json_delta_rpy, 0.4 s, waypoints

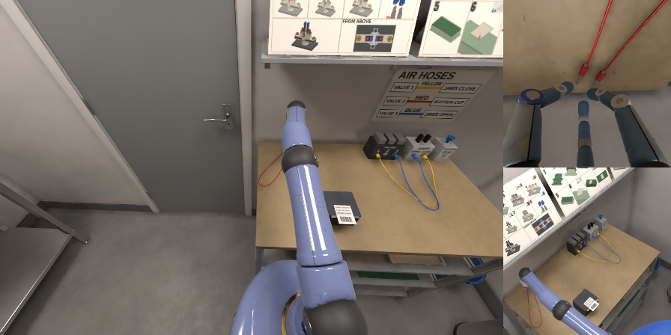R 794 -23 70, 36 -12 -92, 60 79 13, 24, tips 0 -32 147, 7 4 147, -20 4 149. Base. Camera 20 154 695, 68 3 -73, 4 -100 0

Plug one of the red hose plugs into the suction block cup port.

{"arm": {"position": {"x": -1.2, "y": 4.0, "z": -56.5}, "rotation": {"roll": -1.5, "pitch": 2.6, "yaw": 1.3}, "index": {"index_x": -0.3, "index_y": -0.1, "index_z": -0.2}, "middle": {"middle_x": 0.3, "middle_y": -0.1, "middle_z": -0.1}}, "base": {"forward": 0.0, "left": 0.1, "turn_left": 0.0}}
